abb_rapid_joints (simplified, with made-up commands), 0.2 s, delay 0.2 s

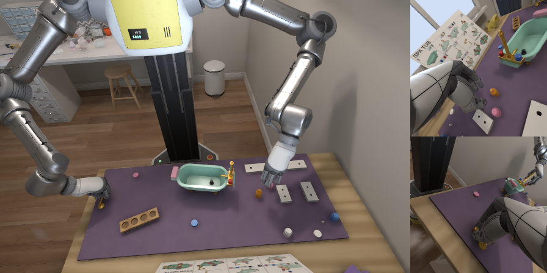R joints 36 50 -63 87 100 -59 -86, 502 -257 25, 0 0 -100, -34 94 0, 0, tips 16 37 135, 17 60 136, 7 48 72, -11 44 63. L joints 19 72 -55 108 52 -27 13, 537 385 122, 0 0 -100, -82 58 0, 27, tips 15 -29 134, 26 -72 135, 7 -73 135, -11 -43 71. Torso joints 895. Base. Camera 947 163 780, -69 1 -72, 6 100 -5
T_ROB_R: MoveAbsJ [35.6,50.0,-62.9,86.7,99.6,-58.8,-85.5], v10, fine, tool0;
T_ROB_R: g_MoveTo 0.3;
T_ROB_R: Set_thumb [16.3,37.3,134.7];
T_ROB_R: Set_index [17.3,60.1,135.6];
T_ROB_R: Set_middle [7.0,47.6,72.0];
T_ROB_R: Set_ring [-10.5,44.3,63.4];
T_ROB_L: MoveAbsJ [19.3,71.6,-54.5,108.1,51.7,-27.3,13.1], v10, fine, tool0;
T_ROB_L: g_MoveTo 27.3;
T_ROB_L: Set_thumb [15.0,-28.9,134.3];
T_ROB_L: Set_index [25.8,-72.2,135.3];
T_ROB_L: Set_middle [6.6,-72.6,135.4];
T_ROB_L: Set_ring [-10.7,-43.1,71.5];
Set_torso [894.5];
Set_base [0.0,0.0,0.0];

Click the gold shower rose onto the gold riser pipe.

T_ROB_R: MoveAbsJ [35.7,53.0,-62.0,92.2,98.9,-57.8,-79.7], v150, fine, tool0;
T_ROB_R: g_MoveTo 0.0;
T_ROB_R: Set_thumb [17.1,49.8,130.6];
T_ROB_R: Set_index [19.3,48.3,131.3];
T_ROB_R: Set_middle [7.1,48.2,68.0];
T_ROB_R: Set_ring [-11.0,46.3,60.1];
T_ROB_L: g_MoveTo 27.5;
T_ROB_L: Set_thumb [15.3,-29.1,134.6];
T_ROB_L: Set_index [25.8,-72.2,135.0];
T_ROB_L: Set_middle [6.8,-72.5,135.2];
T_ROB_L: Set_ring [-10.8,-43.1,71.6];
Set_base [0.1,0.0,0.0];
